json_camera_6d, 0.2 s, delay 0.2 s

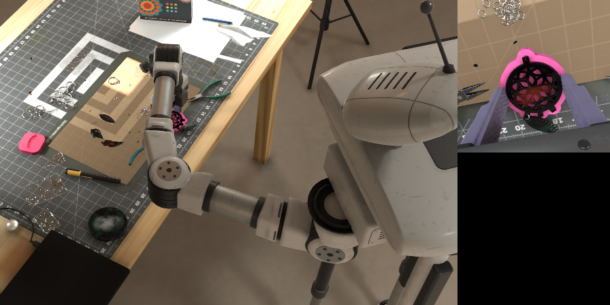R -153 -95 2017, -3 60 80, 47 -69 54, 60. Camera 2338, 3 -60 -80
{"arm": {"position": [-0.153, -0.095, 2.017], "rotation": [-0.881, -0.395, 0.261, 0.472, -0.695, 0.543], "gripper": 0.060}}

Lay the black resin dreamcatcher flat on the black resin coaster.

{"arm": {"position": [-0.154, -0.106, 2.002], "rotation": [-0.881, -0.395, 0.261, 0.472, -0.695, 0.543], "gripper": 0.053}}
